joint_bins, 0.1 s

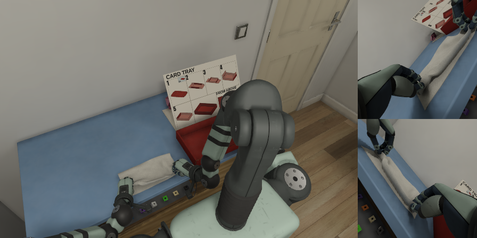R joints 106 9 34 134 22 82 -13, 417 -46 21, 40 17 -90, 87 24 44, 0, tips 13 37 102, 15 48 106, 3 44 104, -11 41 103. L joints 80 59 44 134 -45 49 -117, 438 150 23, 41 -18 -90, -86 24 -44, 0, tips 16 -41 102, 19 -52 106, 4 -52 105, -11 -45 102. Torso joints 767. Base. Camera -87 206 911, 62 -33 -71, -47 -88 0

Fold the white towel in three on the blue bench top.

127 129 130 127 128 127 126 5 127 118 131 129 136 130 128 133 129 128 132 128 129 128 128 128 130 128 130 11 127 137 130 128 122 129 128 124 129 128 125 128 128 128 128 128
